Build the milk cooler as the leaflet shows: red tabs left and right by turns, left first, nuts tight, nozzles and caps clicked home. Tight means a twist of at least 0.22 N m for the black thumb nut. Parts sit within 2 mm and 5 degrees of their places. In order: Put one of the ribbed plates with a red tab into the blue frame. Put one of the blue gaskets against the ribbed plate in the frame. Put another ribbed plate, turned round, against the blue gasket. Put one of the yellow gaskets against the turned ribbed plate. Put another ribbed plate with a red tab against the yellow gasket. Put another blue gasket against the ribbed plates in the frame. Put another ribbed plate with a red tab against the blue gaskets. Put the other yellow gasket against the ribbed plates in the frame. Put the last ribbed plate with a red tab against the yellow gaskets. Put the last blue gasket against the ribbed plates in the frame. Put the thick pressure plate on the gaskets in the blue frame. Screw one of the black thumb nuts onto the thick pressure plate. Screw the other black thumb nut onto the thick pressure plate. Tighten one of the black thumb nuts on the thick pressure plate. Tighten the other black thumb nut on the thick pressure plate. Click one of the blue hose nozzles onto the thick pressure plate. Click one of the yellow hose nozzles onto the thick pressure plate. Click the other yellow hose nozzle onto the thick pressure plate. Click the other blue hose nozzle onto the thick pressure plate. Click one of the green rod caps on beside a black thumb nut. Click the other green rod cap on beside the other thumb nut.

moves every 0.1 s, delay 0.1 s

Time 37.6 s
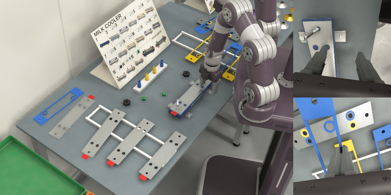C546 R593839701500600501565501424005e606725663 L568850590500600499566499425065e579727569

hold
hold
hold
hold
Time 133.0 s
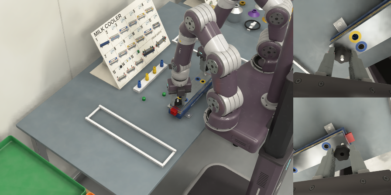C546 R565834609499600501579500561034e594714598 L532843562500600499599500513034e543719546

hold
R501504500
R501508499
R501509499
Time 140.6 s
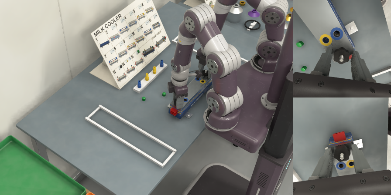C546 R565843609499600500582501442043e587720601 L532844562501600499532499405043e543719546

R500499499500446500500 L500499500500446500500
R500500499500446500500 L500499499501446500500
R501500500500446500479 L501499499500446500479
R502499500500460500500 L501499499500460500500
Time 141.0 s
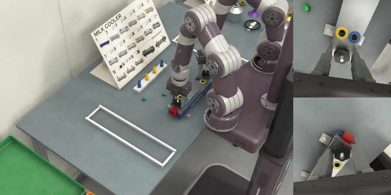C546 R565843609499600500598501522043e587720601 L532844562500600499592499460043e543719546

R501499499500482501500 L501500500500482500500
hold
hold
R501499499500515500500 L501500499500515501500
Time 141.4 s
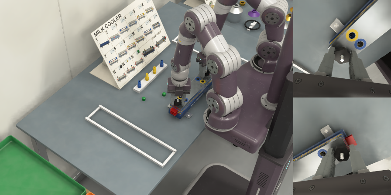C546 R565843609499600500583500555034e587720601 L531844562501600499600499496034e543719546

R501499499500537500500 L501500499500537500500
R501499499500550500500 L501500499500551500500
R501499499500554500500 L501500499500555500500
R501499499500555500500 L501500499500555500500
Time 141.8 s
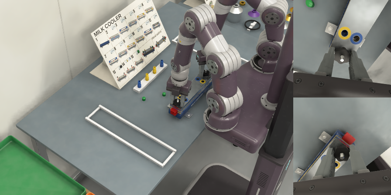C546 R565843609499600500599501512034e587720601 L531844562501600499588499452034e543719546

R501499499500555500500 L501500499500555500500
R501499499500555500500 L501500499500555500500
R501499499500555500500 L501500499500554500500
R501499499500555500500 L501500499500554500500
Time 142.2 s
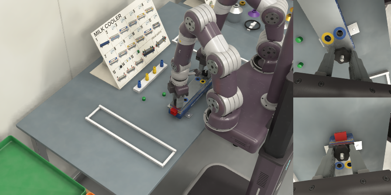C546 R565843609499600500576501434034e587720601 L531844562500600499523499403034e543719546

R501499499500554500500 L501500499500554500500
R501499499500554500500 L501500499500554500500
R501499499500555500500 L501500499500555500500
R501499499500555500500 L501500499500555500500
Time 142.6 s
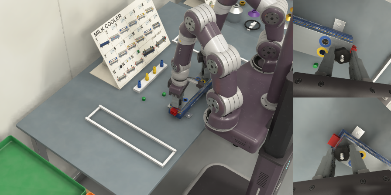C546 R565843609499600500503500400034e587720601 L531844562500600499444499417034e543719546

R501499499500554500500 L501500499500554500500
R501499499500554500500 L501500499500554500500
R501499499500555500500 L501500499500554500500
R501499499500555500500 L501500499500555500500
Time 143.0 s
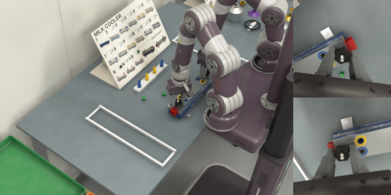C546 R565843609499600500428500430034e587720601 L531844562500600499401500485034e543719547

R501499499500555500500 L501500499500555500500
R501499499500555500500 L501500499500554500500
R501499499500554500500 L501500499500554500500
R501499499500554500500 L501500499500554500500
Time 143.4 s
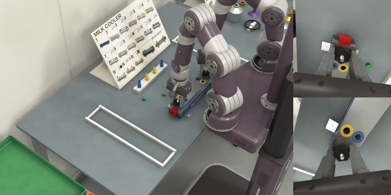C546 R565843609499600500400499507034e586720601 L532844562500600500422500563034e543719547

R501499499500555500500 L501500499500554500500
R501499499500555500500 L501500499500555500500
R501499499500554500500 L501500499500555500500
R501499499500554500500 L501500499500554500500
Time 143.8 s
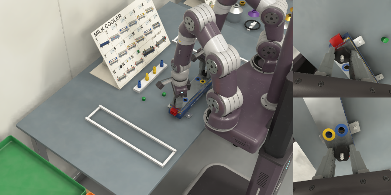C546 R565843609499600500438499579034e586720601 L532844562501600500494500600034e543719547

R501499499500555500500 L501500499500554500500
R501499499500541500500 L501500499500540501500
R501499499500518500500 L501500499500518501500
hold
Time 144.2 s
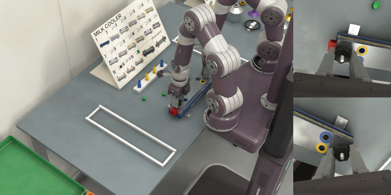C546 R565843609499600500508500600034e586720601 L532844562500600500563500578034e543719546

hold
R501499499500500500510 L501500499500500500510
R501499499500500500509 L501500499500500500509
hold
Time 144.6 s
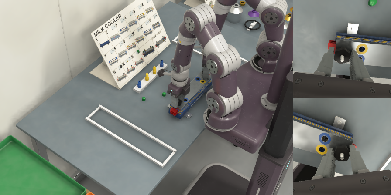C546 R565843609499600500511500599044e586720601 L532844562501600500566500575044e543719546

hold
R500499500500495500500 L501499500500494500500
R500499500500475500500 L501499500500474500500
R501500499500455500500 L500499499500455500500
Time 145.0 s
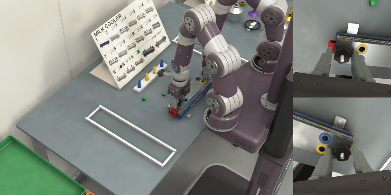C546 R565843609499600500508500600043e586720601 L532844562501600500563500577043e543719547

R501500499500446501500 L500499499500447500500
R501499499500445501500 L501499499500446500500
R501499500500446500500 L501500500500446500500
R501499500500445500500 L501500500500445500500
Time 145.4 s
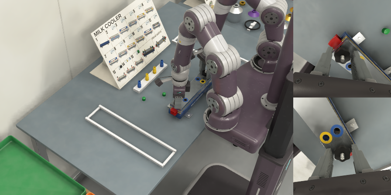C546 R565843609499600500438499579043e586720601 L532844562501600500494500600043e543719546

R501499500500445500500 L501499499500445500500
R501499499501445500500 L501499499500446500500
R500500499501445500500 L501499500500446500500
R501500499500446500500 L501499500500445500500
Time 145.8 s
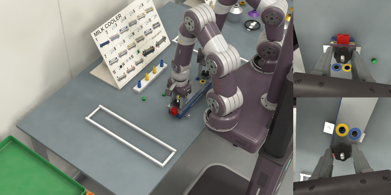C546 R565843609499600500400499507043e587720601 L532844562500600500422500563043e543719547

R501499500500446500500 L500499499500445500500
R501499500500445500500 L500500499500445500500
R501499499500445500500 L501500499500446500500
R501500499501445500500 L501499500500446500500
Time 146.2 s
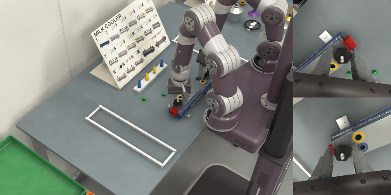C546 R565843609499600500428499431043e587720601 L532844562500600499401500485043e543719547

R500500499501446500500 L501499500500445500500
R500499499500446499500 L501499499500445500500
R501499500500445499500 L501499499500445500500
R501499500500445500500 L501500500501446500500
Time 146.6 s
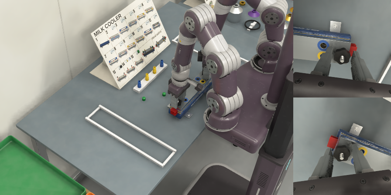C546 R565843609499600500502500400043e586720601 L532844562500600499445499417043e543719547

R501499500500446501500 L501500500501446500500
R501499499501446501500 L500499499500446500500
R501500499501445500500 L500499499500445500500
R501500499500445500500 L501499499500445500500
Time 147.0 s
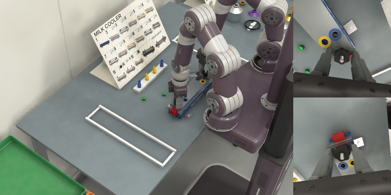C546 R565843609499600500575501434043e587720601 L532844562500600499524499403043e543719547

R500499500500446500500 L501499500500446500500
R500499500501445500500 L501499500500446500500
R501499500501445500500 L501500499500446501500
R501499499500451500479 L501500499500450501479
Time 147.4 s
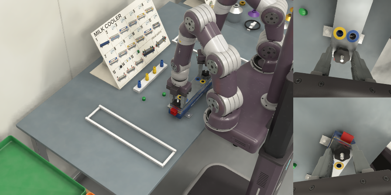C546 R565843609499600500599501512043e586720601 L532844562501600499588499452043e543719546

R501499499500471500500 L501499500501470500500
hold
R501500500500499500500
R501500500500505500500 L501499499500506500500
